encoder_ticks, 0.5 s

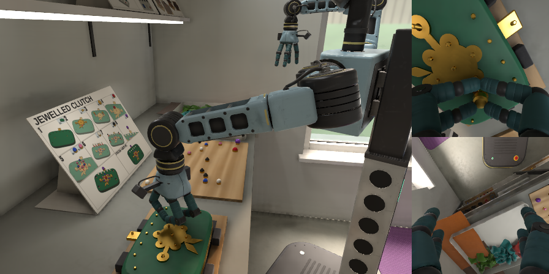R joints -1 140 24 114 -36 85 123, 364 -248 327, 0 0 -100, 0 100 0, 112, tips 19 -66 131, 19 66 131, -19 66 131, -19 -66 131. L joints 75 119 -92 98 -85 75 -30, 226 625 59, 0 0 -100, 99 -14 0, 0, tips 19 6 108, 19 -7 108, -19 -12 108, -19 12 108. Torso joints 624. Base. Camera -167 1001 476, 58 -73 -36, -78 -62 0
2037,3645,2323,3342,1637,3016,3450,112,19,-66,131,19,66,131,-19,66,131,-19,-66,131,2902,3403,1004,3162,1085,2896,1704,0,19,6,108,19,-7,108,-19,-12,108,-19,12,108,624,0,0,2048

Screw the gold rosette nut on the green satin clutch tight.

2035,3644,2321,3348,1634,3010,3452,112,19,-66,131,19,66,131,-19,66,131,-19,-66,131,2924,3384,988,3175,1066,2895,1133,0,19,5,107,19,-5,107,-19,-10,107,-19,10,107,628,0,0,2048
